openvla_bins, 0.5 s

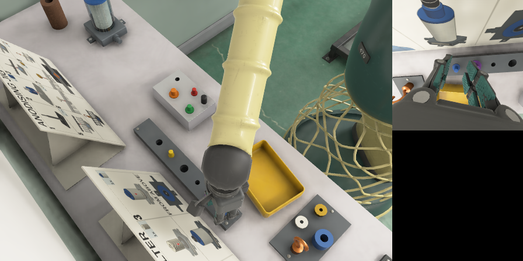R 57 176 812, 2 51 86, -35 -81 48, 36. Camera 868, -1 -51 -86

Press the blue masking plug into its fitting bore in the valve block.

127 139 147 128 128 128 81
